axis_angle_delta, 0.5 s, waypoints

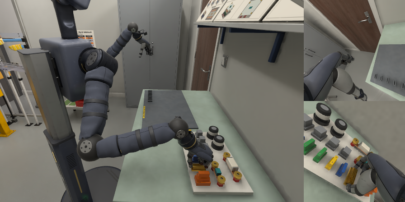R 209 -652 42, -1 -1 -100, 70 -72 0, 31, tips 14 15 125, 14 77 125, 7 45 63, -10 43 56, -22 42 51. L 615 70 340, 0 0 -100, -100 0 0, 96, tips 15 12 123, 21 -106 124, 4 -106 125, -13 -107 122, -28 -104 102. Base. Camera -260 -824 572, 65 61 -45, 69 -73 0

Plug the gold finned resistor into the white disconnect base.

right position: -0.3 0.8 6.3; rotation: -0.05 -0.16 -0.99 0.3; gripper: 4.0; thumb: 0.1 -0.6 0.0; index: 0.1 0.7 0.0; middle: 0.0 -0.1 0.7; ring: 0.0 -0.2 0.6; little: 0.0 -0.2 0.5
left position: 0.0 0.0 0.0; rotation: 0.33 0.94 0.00 0.1
base: 0.0 0.0 0.0
